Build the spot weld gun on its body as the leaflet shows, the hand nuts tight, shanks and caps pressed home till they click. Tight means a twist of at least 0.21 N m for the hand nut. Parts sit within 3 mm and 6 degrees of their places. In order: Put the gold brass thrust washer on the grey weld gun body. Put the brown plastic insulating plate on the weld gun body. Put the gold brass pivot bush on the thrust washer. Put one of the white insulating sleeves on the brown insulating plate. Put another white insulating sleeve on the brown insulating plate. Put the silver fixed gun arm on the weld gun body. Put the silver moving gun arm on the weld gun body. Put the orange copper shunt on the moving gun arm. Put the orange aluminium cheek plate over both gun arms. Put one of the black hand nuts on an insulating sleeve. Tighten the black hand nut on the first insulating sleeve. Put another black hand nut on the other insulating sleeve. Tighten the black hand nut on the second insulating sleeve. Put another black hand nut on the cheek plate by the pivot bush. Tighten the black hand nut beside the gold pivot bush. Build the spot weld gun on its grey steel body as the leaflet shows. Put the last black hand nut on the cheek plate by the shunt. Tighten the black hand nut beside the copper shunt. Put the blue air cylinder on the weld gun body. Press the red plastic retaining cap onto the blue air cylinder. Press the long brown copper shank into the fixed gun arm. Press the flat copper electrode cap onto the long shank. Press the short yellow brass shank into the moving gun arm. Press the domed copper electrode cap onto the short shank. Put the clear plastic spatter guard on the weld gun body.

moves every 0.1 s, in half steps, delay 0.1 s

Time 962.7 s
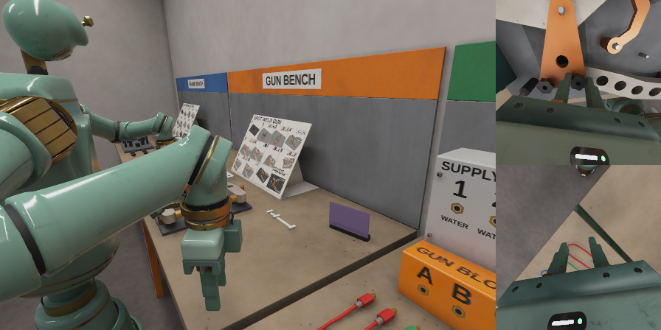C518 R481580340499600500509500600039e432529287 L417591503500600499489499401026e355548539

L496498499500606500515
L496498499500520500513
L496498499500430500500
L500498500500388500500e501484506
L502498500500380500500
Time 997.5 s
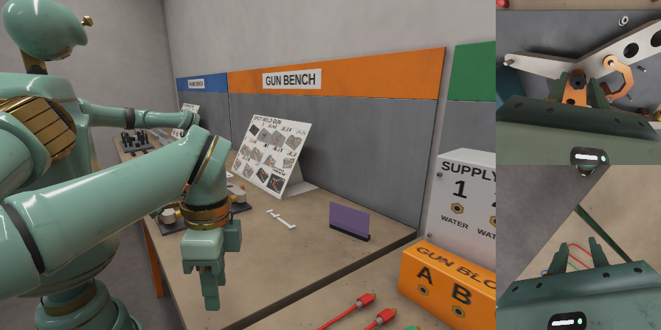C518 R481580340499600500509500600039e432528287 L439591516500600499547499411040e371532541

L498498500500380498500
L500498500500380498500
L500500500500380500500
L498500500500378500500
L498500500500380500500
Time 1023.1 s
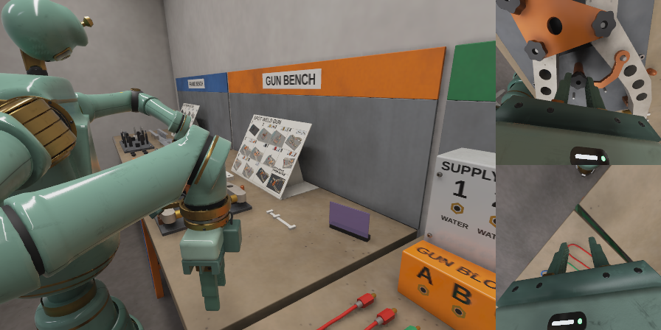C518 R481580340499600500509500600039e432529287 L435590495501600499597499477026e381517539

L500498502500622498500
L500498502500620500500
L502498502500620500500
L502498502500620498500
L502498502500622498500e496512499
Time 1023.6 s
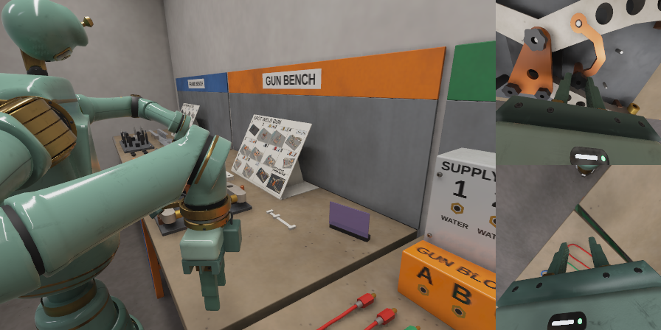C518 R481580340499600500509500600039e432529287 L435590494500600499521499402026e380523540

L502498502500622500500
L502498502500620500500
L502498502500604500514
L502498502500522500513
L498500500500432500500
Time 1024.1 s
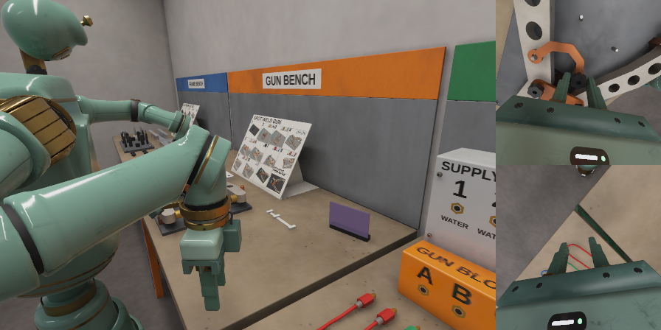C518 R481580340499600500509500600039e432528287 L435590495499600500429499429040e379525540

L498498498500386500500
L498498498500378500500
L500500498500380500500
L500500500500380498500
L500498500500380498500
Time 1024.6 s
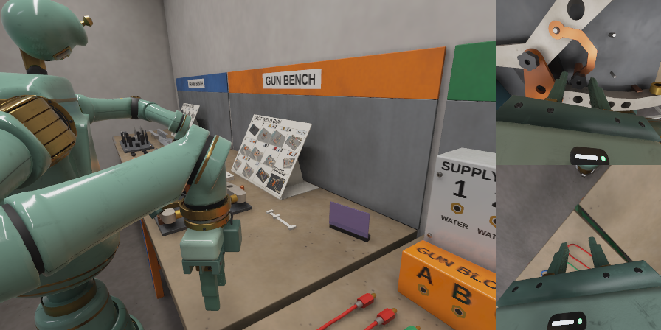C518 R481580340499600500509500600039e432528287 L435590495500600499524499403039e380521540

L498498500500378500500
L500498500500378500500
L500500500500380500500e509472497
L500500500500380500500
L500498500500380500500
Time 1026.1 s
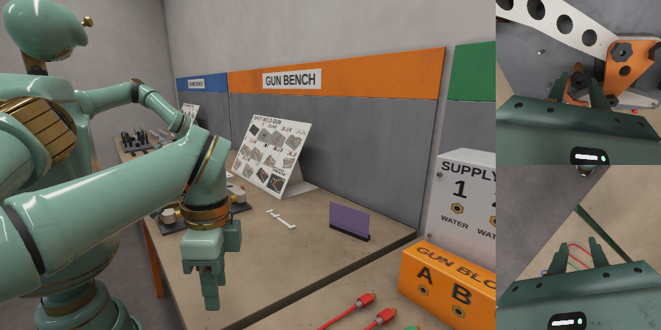C518 R481580340499600500509500600039e432529287 L435590495500600502464498593039e384505537

L500500498500380500500
L500500500498386500500
L498500500498428500500
hold
hold
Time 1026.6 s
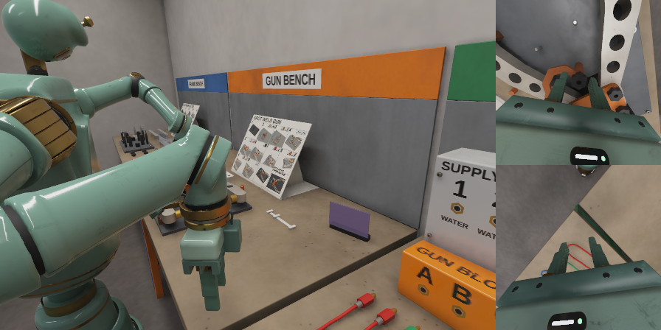C518 R481580340499600500509500600039e432529287 L435591495499600500402499521039e386500535

L500498500
L500498500500508500460
L500498500500550500500
L500500500500594500500e497512504
L500500500500616498500
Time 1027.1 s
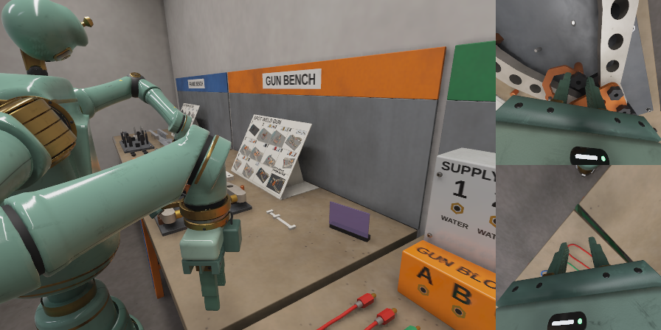C518 R481580340499600500509500600039e432529287 L435590495499600500407498535028e386501535

L498500500500620498500
L498498500500622500500
L498498500500622500500
L498498500500620500500
L500498500500620500500
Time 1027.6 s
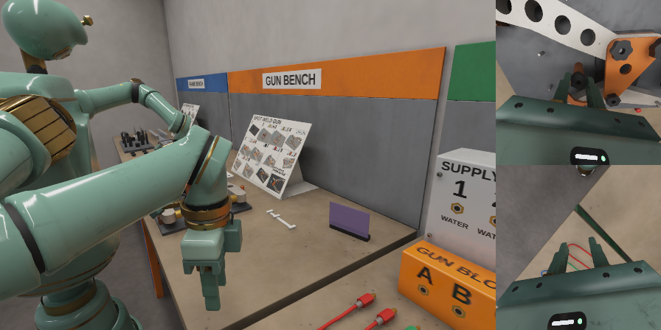C518 R481580340499600500509500600039e432528287 L435590495500600501501499600028e384508538

L500498500500622500500
L500498502500622500500
L500498502500620500500
L500498502500620500500
L500498502500620500500
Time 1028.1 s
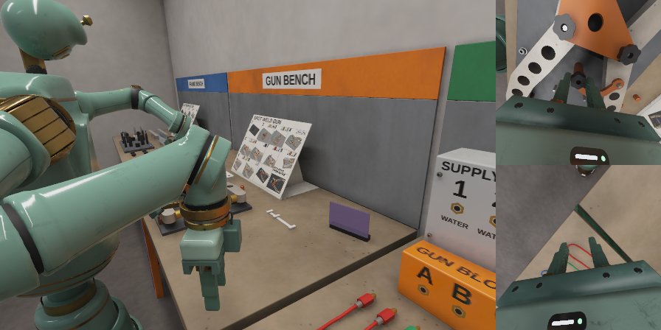C518 R481580340499600500509500600039e432528287 L435590495501600500591499542028e382514539

L500498502500620500500
L502498502500622500500
L502498502500622498500
L502498502500620498500
L502498502500620498500e496514501
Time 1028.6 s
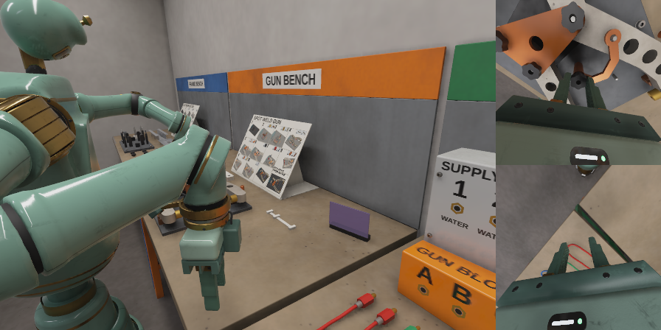C518 R481580340499600500509500600039e432528287 L435591494501600499577499436028e380520539

L502498502500620498500
L502498502500620498500
L504498503500622498500
L504498501500622500500
L502498500500620500500
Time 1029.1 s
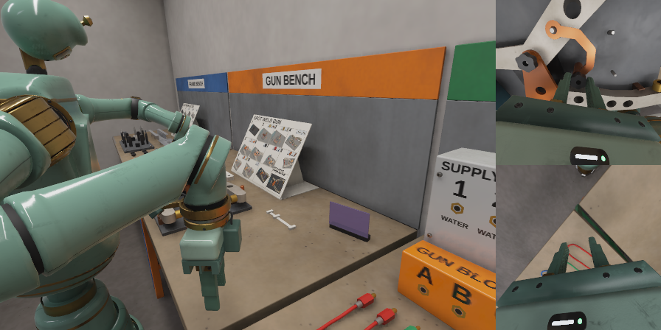C518 R481580340499600500509500600039e432528287 L435591494499600499487499401028e379523540

L502498500500604498514
L502496500498522498511
L500498500498432500500
L498500500500386500500e506476501
L498500498500378500500
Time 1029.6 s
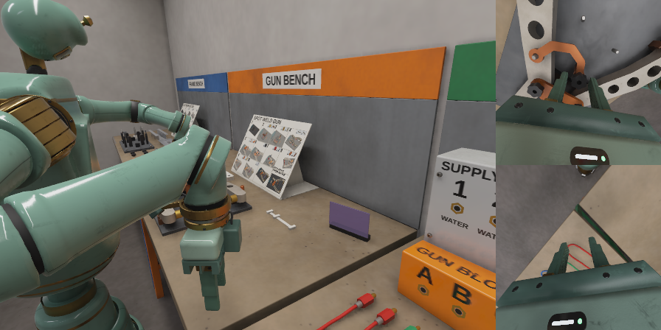C518 R481580340499600500509500600039e432528287 L435590494500600499458499409039e379524540

L500498498500380500500
L500500500500380500500
L500500500500378500500
L498500498500378500500
L498498500500380500500
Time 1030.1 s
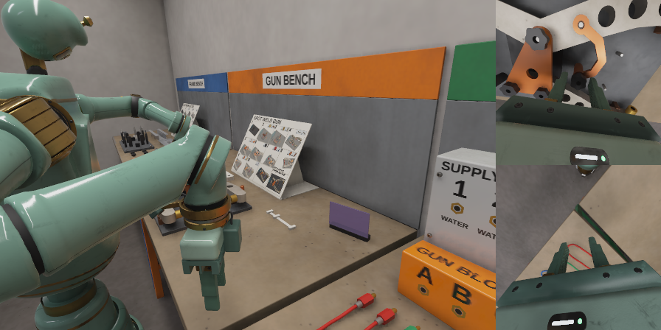C518 R481580340499600500509500600039e432528287 L436590495501600499565499424039e381519540

L500498500500380500500
L500500500500380500500
L500500502500380500500e507474497
L500498502500380500500
L500498500500378500500
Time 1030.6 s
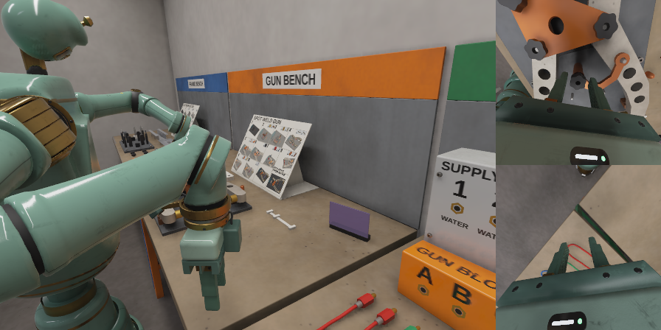C518 R481580340499600500509500600039e432528287 L435591495501600500599498514039e382515539

L500500498500378500500
L500500500500380500500
L498498500498380500500
L498498500500380500500
L498500500500380500500
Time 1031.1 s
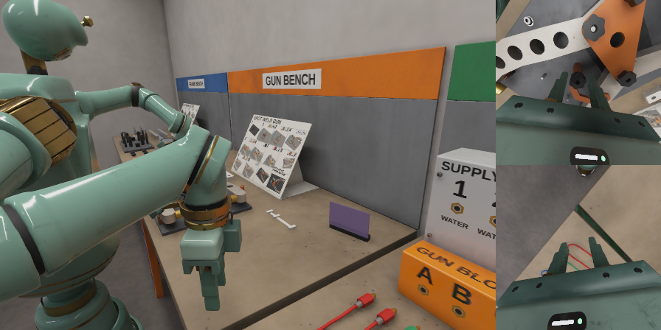C518 R481580340499600500509500600039e432528287 L435591495501600501530499595039e383509538

L500500500500380500500
L500498500500380500500
L500498500500378500500
L500498500500380500500
L500500500500388500500
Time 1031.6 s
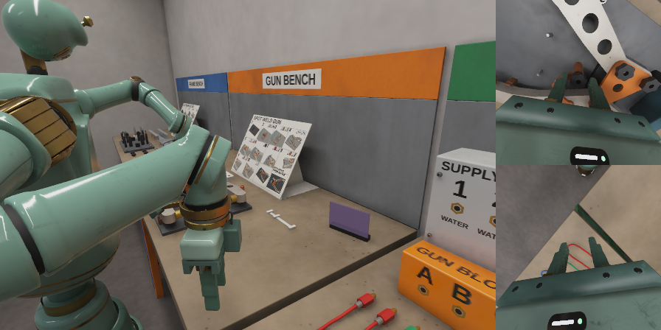C518 R481580340499600500509500600039e432528287 L435591495499600501420498559039e386502536

L498500498500430500500
L498498498500474498500
hold
hold
L500500502500550500460
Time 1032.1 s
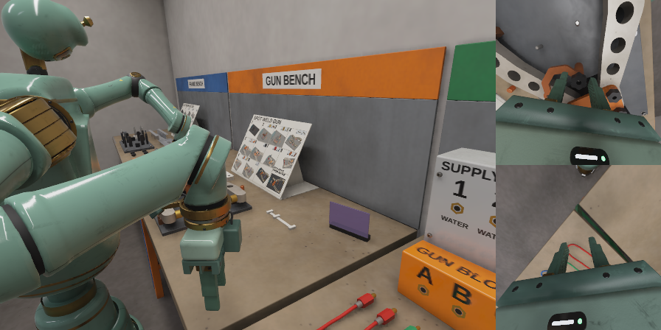C518 R481580340499600500509500600039e432528287 L435590494499600501402499520039e386500535

L500500500500600500500
L500500500500620500500
L500498500500622500500
L500498500500622500500
L500498500500620500500e495516505
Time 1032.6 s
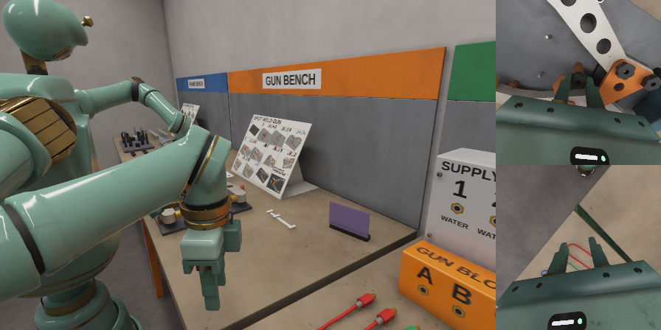C518 R481580340499600500509500600039e432528287 L435591495500600501458499591026e384506537

L500498500500620500500
L500500500500622500500
L500500502500622500500
L500500502502620500500
L500500502502620500500
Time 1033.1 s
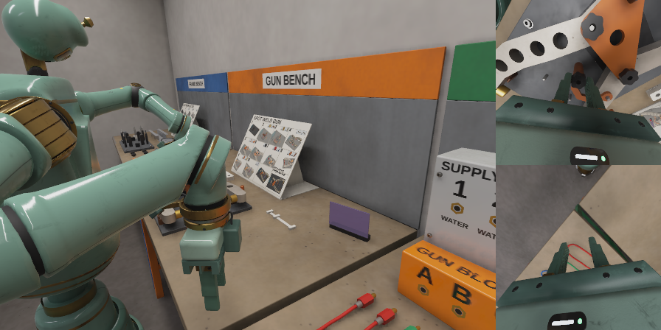C518 R481580340499600500509500600039e432529287 L435591495501600501563499577026e383512539

L499500504500620500500
L499500504500620500500
L501500504500622500500
L502500502500620500500e496514501
L501498504500620498500
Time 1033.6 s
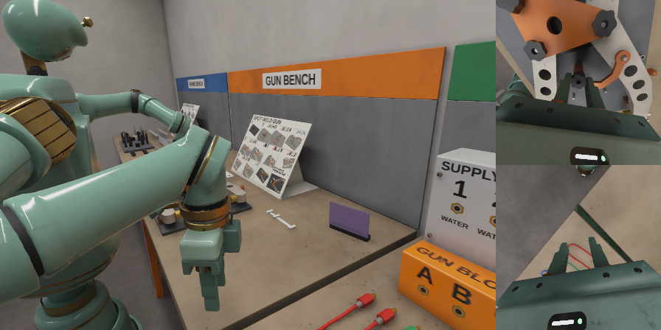C518 R481580340499600500509500600039e432528287 L435591495501600499597499476026e381517539

L504498503500622498500
L504498503500622498500
L504498503500620498500
L504498503500620498500
L504498503500620498500
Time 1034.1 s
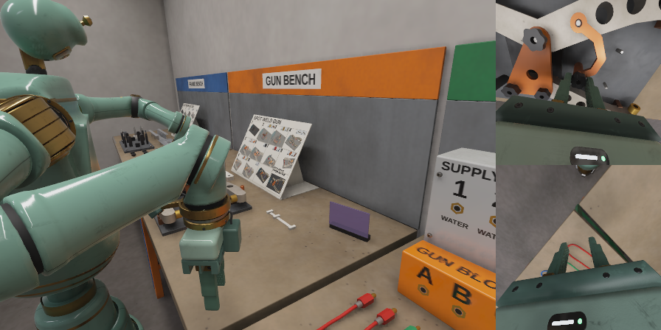C518 R481580340500600500509500600039e432528287 L435591494500600499521499402026e380523540

L504498501500620498500
L504498501500622500500
L504496501500606500514
L502496500500520500500
L502498500500430498500e502482502
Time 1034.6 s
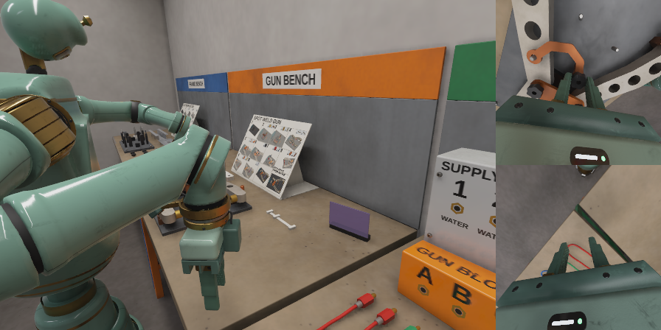C518 R481580340499600500509500600039e432528287 L435590494499600500429499429040e379526540

L498500498498388500500
L498500498498380500500
L500500500500380500500
L500500500500380500500
L498500500500378500500
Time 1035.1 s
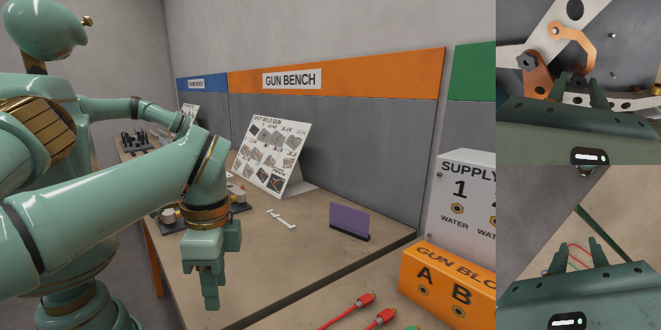C518 R481580340499600500509500600039e432528287 L436591494500600499513499401040e380522540

L498500500500378500500
L500498500500380500500
L500500500500380500500
L498500500500380500500e507476497
L498500500500380500500
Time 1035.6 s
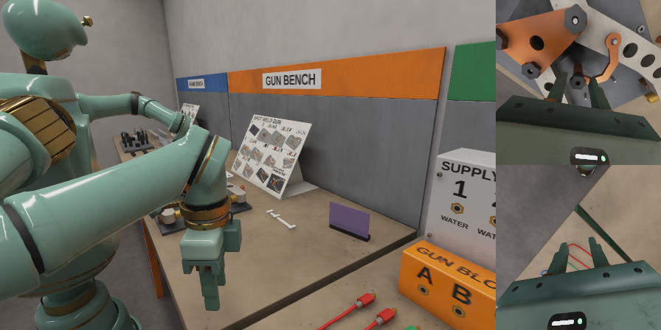C518 R481580340499600500509500600039e432528287 L436591495502600500595498469040e381518539

L500498500500380500500
L500498500498378500500
L500498498498378500500
L498500500500380502500
L498500500500380502500
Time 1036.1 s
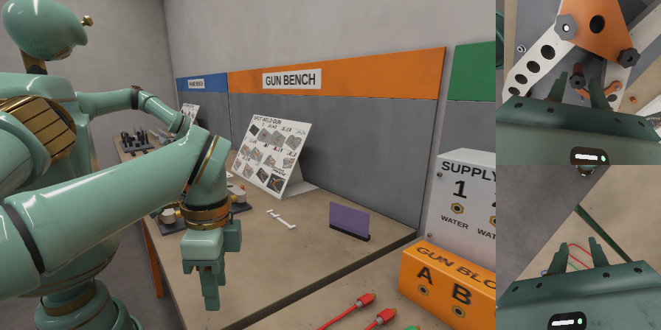C518 R481580340499600500509500600039e432528287 L435591495501600501560498580040e383511538

L500500500500380500500e509474493
L500498500500380500500
L500498500500380500500
L500498500500380500500
L498500500500378500500
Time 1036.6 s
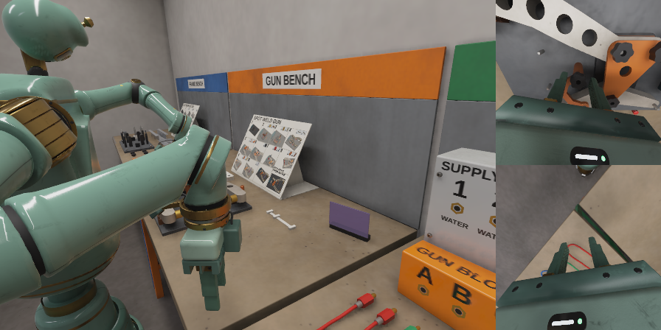C518 R481580340499600500509500600039e432529287 L435591495499600501454498589040e385504537

L498500500500378500500
L500498500500388500500
L500498500500430500500
hold
L498500500500496500500
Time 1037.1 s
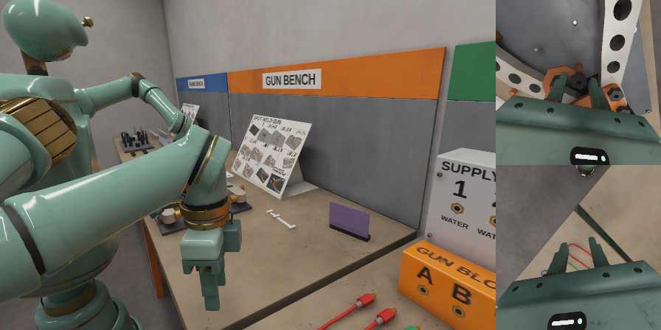C518 R481580340499600500509500600039e432529287 L435591494498600500402498521040e386500535

hold
hold
L498500500500552500460
L498500500500602500500
L500500500500620500500
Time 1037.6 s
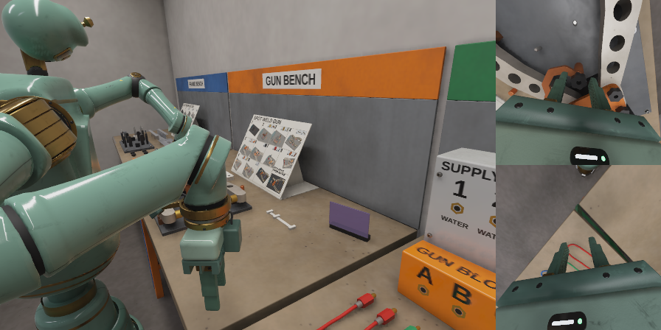C518 R481580340499600500509500600039e432529287 L434591495499600501410498544028e386502536

L500498498500620500500
L500498500500620500500
L500498500500620500500
L500498500500620500500
L500498500500622500500
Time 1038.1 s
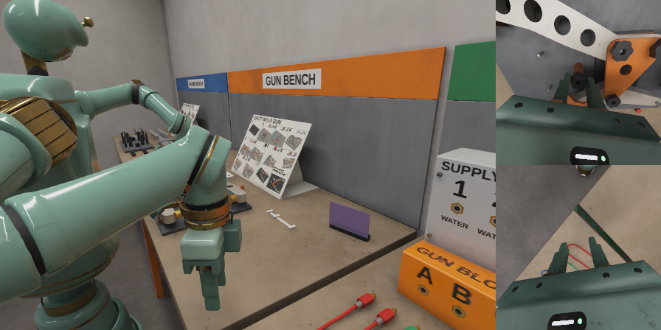C518 R481580340499600500509500600039e432529287 L435591495500600502501498600028e384509538

L500498500500622500500
L500498500500620500500e495512503
L500498500500620500500
L500498502500620500500
L500498502500620500500
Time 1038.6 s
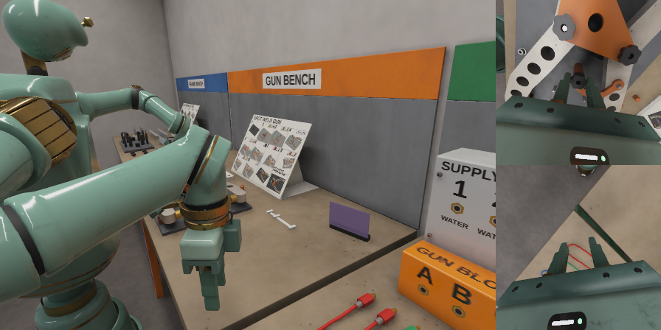C518 R481580340499600500509500600039e432529287 L435591495502600501591498542028e382514539

L500498502500620500500
L500498502500622500500
L500498502500622500500
L500498502500620500500
L500498502500620500500
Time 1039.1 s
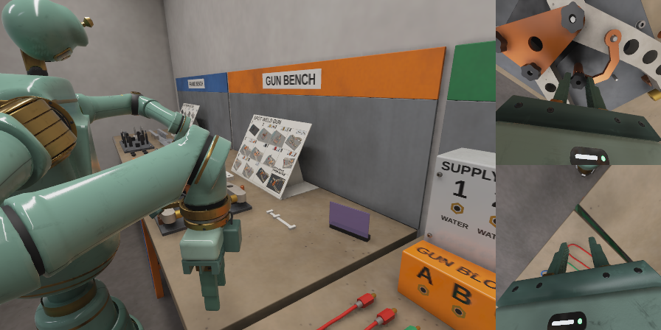C518 R481580340499600500509500600039e432529287 L435591494501600499577498436028e380520540

L502498502500620500500
L502496502500620500500
L502496502500622498500e496512499
L500496502500622498500
L502498502500620498500
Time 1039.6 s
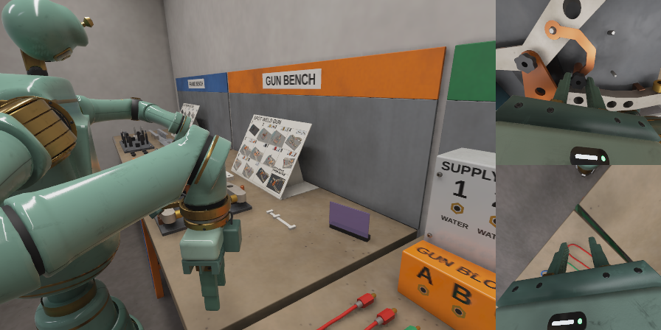C518 R481580340499600500509500600039e432529287 L435591494499600498487498401028e379524540

L502498502500604500514
L502498500500522500511
L500498500500432498500
L498500500500388498500
L498500500500378500500
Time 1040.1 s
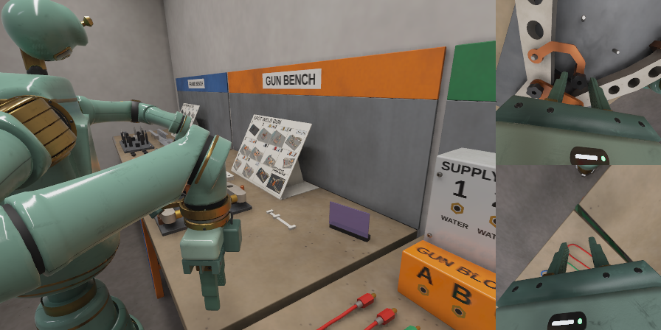C518 R481580340499600500509500600039e432528287 L435591494500600499458499409039e379525540

L500498498500378500500
L500498498500380500500
L500500500500380500500
L500500500500378500500e506474499
L498500500500380500500
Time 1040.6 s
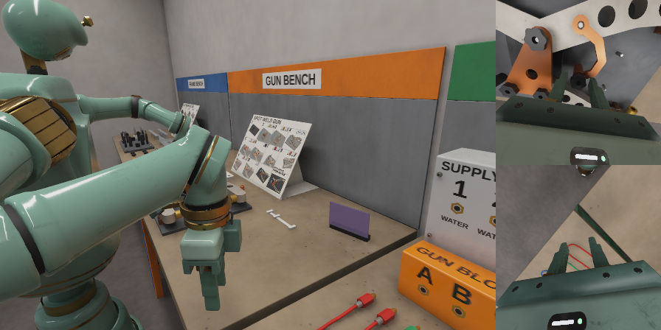C518 R481580340499600500509500600039e432528287 L436591495501600499564499423039e381519539

L500498500500380500500
L500498500500380500500
L500500500500378500500
L498500500500380500500
L498500498498380500500
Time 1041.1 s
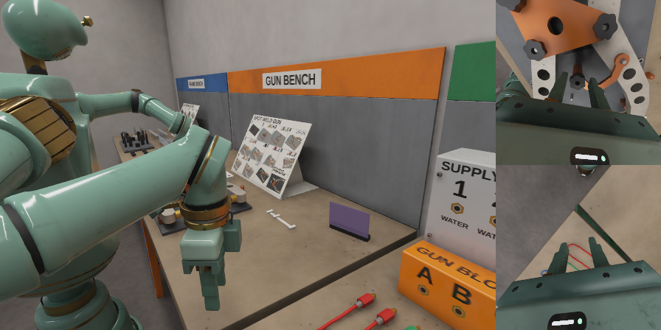C518 R481580340499600500509500600039e432528287 L435591495501600501599499514039e382515539

L498500498498380500500
L500500500500380500500
L500498500500378500500
L500498502500378500500e507470493
L498500502500380500500
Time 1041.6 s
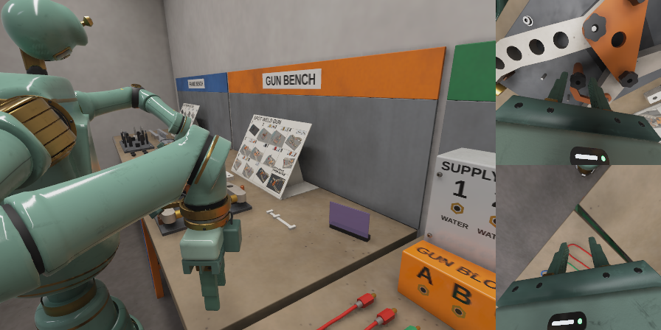C518 R481580340499600500509500600039e432528287 L435591495501600501519498598039e384508538

L498500500500380500500
L498500500500380500500
L500498500498380500500
L500498498498380500500
L498498498500388500500
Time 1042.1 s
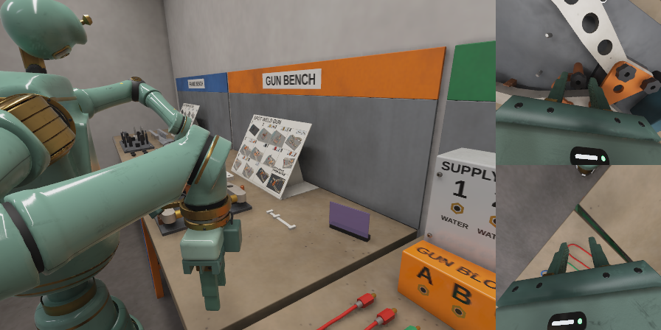C518 R481580340499600500509500600039e432528287 L435591495499600501427499568039e385504536

L498500500500428500500
L500500500500474500500
hold
hold
L500498500500548500460
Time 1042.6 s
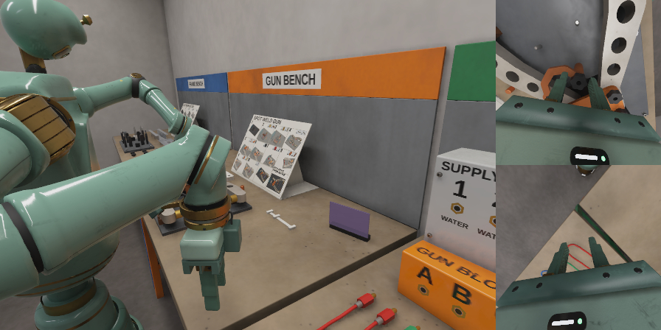C518 R481580340499600500509500600039e432528287 L435591494499600500402499521039e386501535

L500498500500596500500
L498500500500616500500
L500498500500618500500
L498498500500616500500
L498500500500616500500
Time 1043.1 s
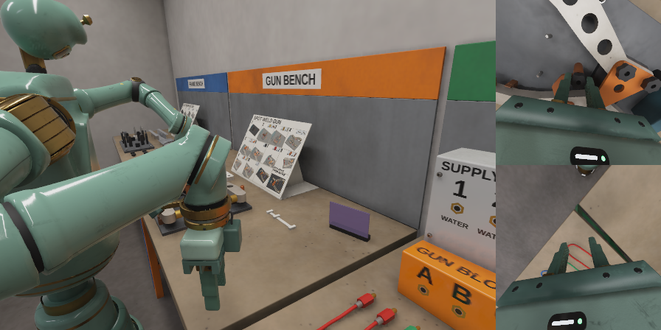C518 R481580340499600500509500600039e432528287 L435591495499600502455498589027e384506537

L498498500500618500500
L498498500500616500500
L498498502500616500500
L498498502500616500500
L498498502500616500500
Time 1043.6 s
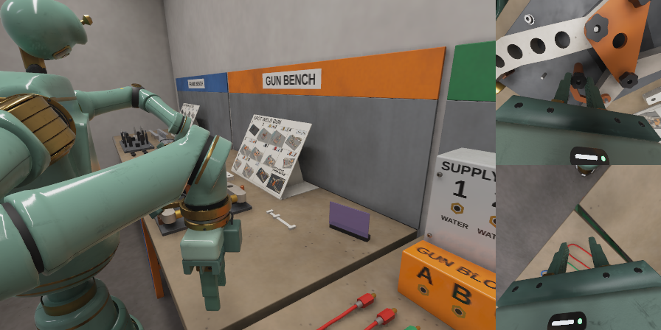C518 R481580340499600500509500600039e432528287 L435591495501600501558498582027e382512538

L498498502500616500500
L499498504500618500500
L499498504502618500500
L499498504502616500500e500510502
L501498504502616500500
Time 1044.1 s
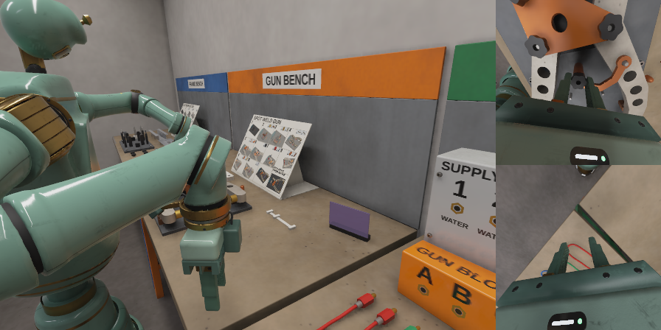C518 R481580340499600500509500600039e432528287 L435591495501600499599499487026e381517539

L502498502500616500500
L502498502500616500500
L502498502500616498500
L502498502500616498500
L502498502500616498500
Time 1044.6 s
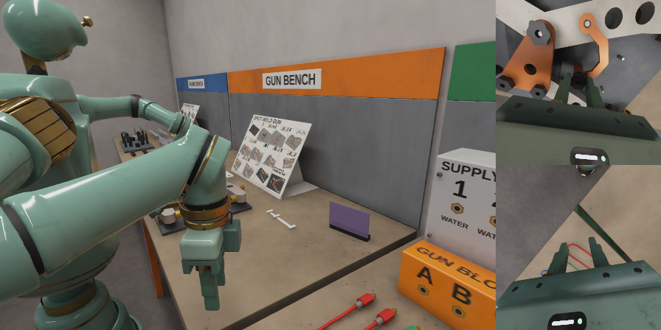C518 R481580340499600500509500600039e432528287 L435591494500600499535499406026e380522540

L502498502500600498515
L502498502500520498513
L500498500500434500500
L500500500500390500500
L500500498500382500500e506476499
